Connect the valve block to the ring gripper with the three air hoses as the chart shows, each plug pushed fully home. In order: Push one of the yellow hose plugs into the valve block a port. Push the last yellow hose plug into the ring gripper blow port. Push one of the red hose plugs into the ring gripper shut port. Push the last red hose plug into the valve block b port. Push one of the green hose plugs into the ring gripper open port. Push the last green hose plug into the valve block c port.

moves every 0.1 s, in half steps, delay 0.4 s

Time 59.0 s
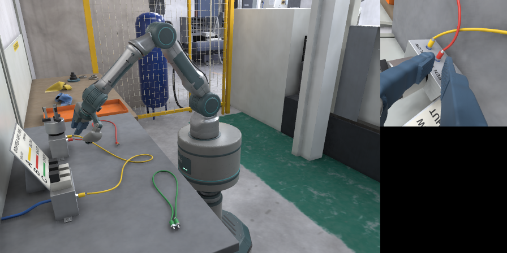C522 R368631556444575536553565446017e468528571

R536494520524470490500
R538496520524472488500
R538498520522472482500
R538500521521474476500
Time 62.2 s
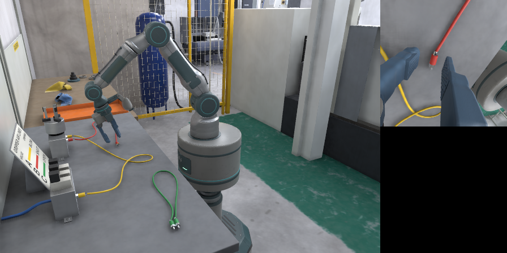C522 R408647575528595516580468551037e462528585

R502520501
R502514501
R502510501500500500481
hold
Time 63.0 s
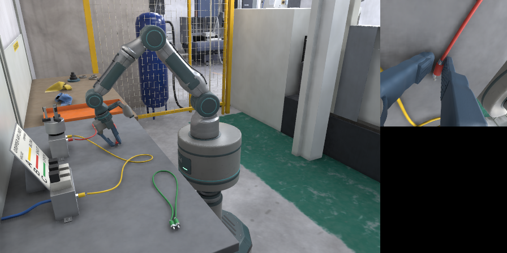C522 R408656574528595516581468550018e457531583

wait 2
R504492501492506502500
R505476497485510506500
R503452487476516512500
R504436472471520515500
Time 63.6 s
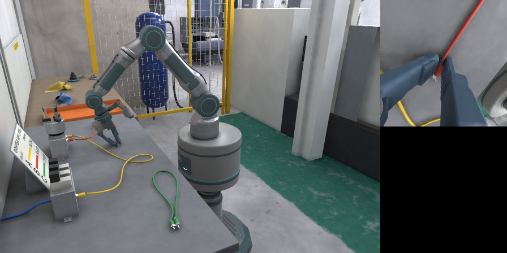C522 R408656574528594517580467550010e457532583

R506432455468522514500
R507436443468522512500
R508446430467524508500
R510454423467526506500
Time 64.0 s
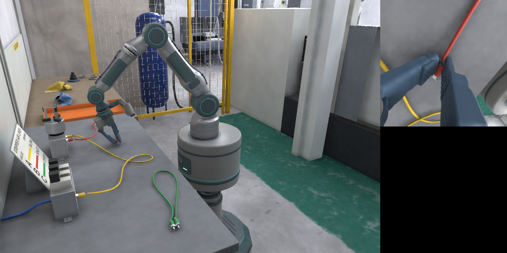C522 R408652573525597506585475547010e462528587

R511464419467526506500
R511470417466526504500
R512474417467526502500
R514478414468526497500
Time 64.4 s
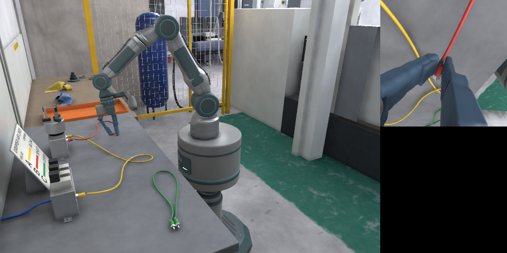C522 R409640563515597482593492536010e474521591

R513482412468528496500
R514486414469528491500
R516490414472528486500
R516492414475528481500
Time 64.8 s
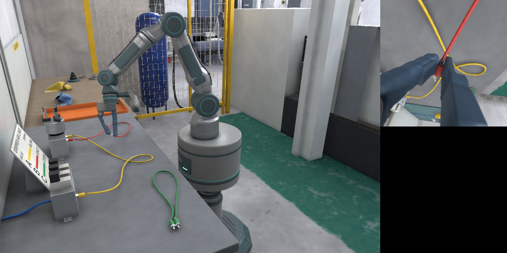C522 R411634546507591459598501519010e480518592

R516494414480528478500
R516496416484528475500
R517498418491526471500
R517500418496526468500
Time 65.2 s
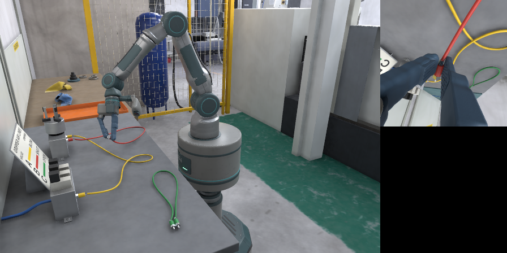C522 R413631529502581441600498499010e481518589

R515502418502524467500
R513504419504524468500
R511506419509524469500
R510508421514526472500
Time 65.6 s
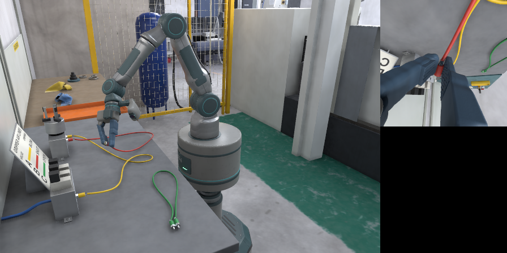C522 R416630512502574432596480481010e479520584

R508510422516526473500
R504512423519526475500
R500518426521526478500
R494522427522526480500
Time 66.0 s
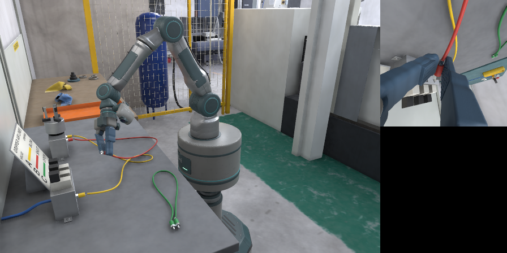C522 R418632495507575434584460464010e476523576

R489526431525526484500
R483532438527526483500
R478536452528526487500
R475536465528524489500
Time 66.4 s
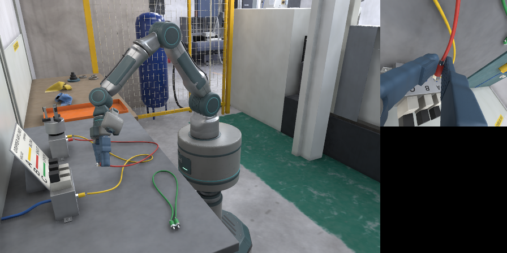C522 R418635479510582444567452444010e472528565

R479526481523520492500
R484518492516514496500
hold
hold
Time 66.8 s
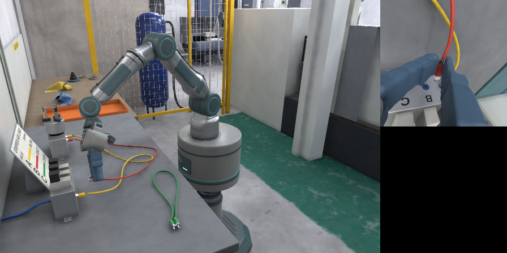C522 R415642466512590458550458424010e467538552

hold
hold
R500498502
hold
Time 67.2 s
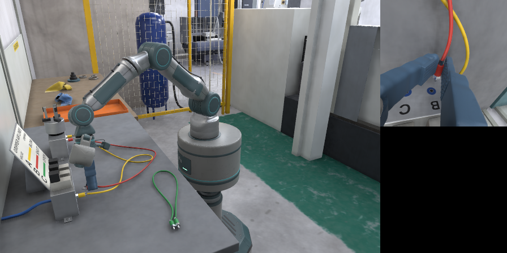C522 R411646463512594468540466415010e464545545

hold
R501496504500502500500
hold
hold
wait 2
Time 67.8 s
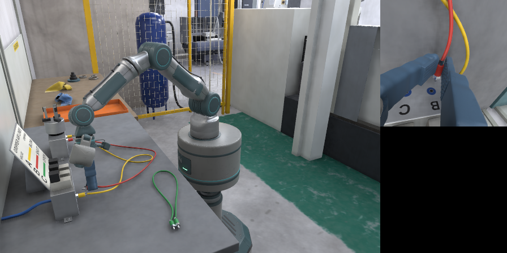C522 R411646463511594468541466415010e464545545

R492494500
R483492498
R478494495
R478496493498500500500
R480498493
R482496494
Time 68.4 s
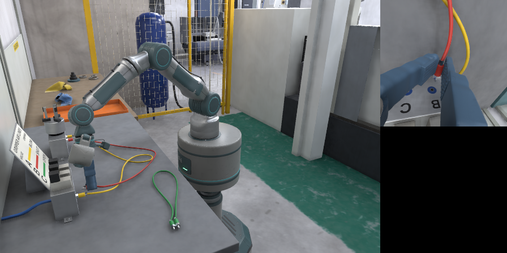C522 R410646463511594468540466415010e464545545

R484496496
R482496494
R480496493
R480498493
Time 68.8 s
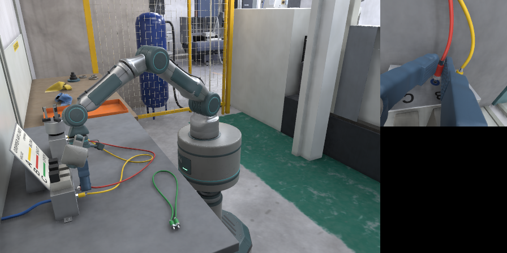C522 R406646461512594468540466415010e461549544

R482498492
R486498495
hold
hold
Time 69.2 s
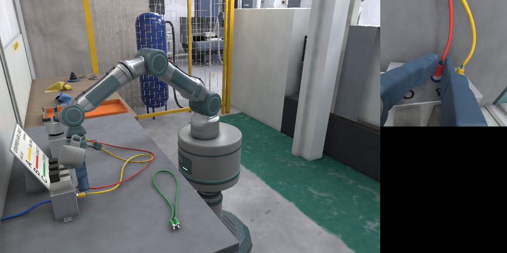C522 R404645460512594468540466415010e459551543

R496498501
R503498505
R505498505
hold
hold
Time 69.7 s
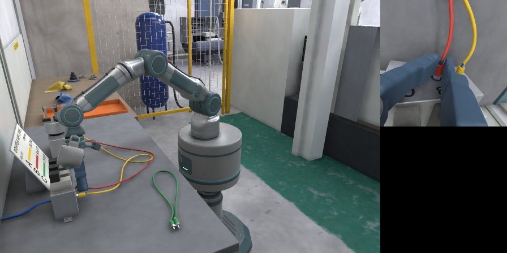C522 R404645460513594468540466415010e459552543

R499498504
R497498503500500500510
R497498503500500500507
hold
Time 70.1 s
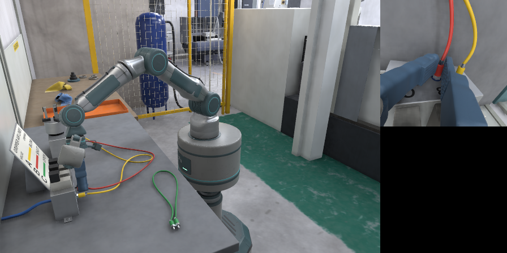C522 R404646460511594467540466415010e460550544

hold
R499498502
R500498502
R504496499
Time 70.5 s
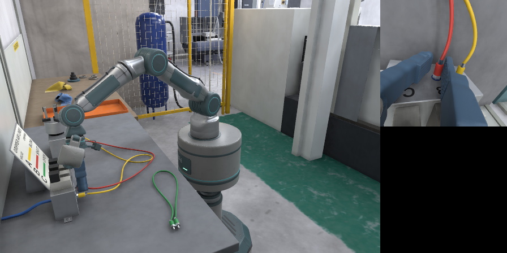C522 R404645460511594468540466415019e460551543

R504496501
hold
hold
hold
hold
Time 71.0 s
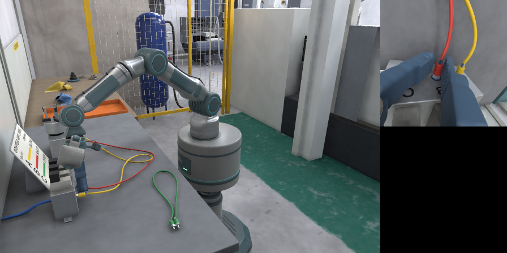C522 R404646460511594468540466415017e460551543

hold
R501496504
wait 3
R499486504
R500474508
R503458514
R509450520498500500500
R516444525492496502500
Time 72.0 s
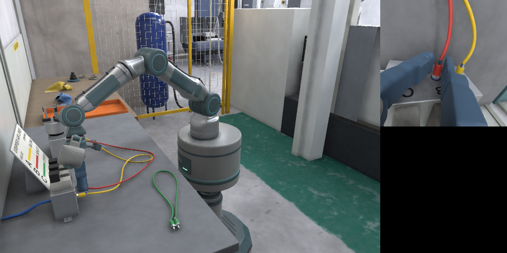C522 R404645460511594468540466415017e460550543

R525446527484492504500
R540456519477486508500
R552468512472482511525
R563478503470480512500
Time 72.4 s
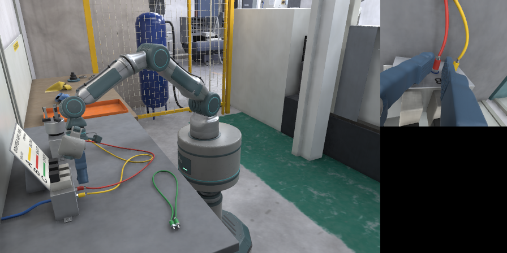C522 R405637462511594467540465415017e462547546

R564484501468478514500
R565490496471478515500
R565492496471478515500
R566492494473476517500
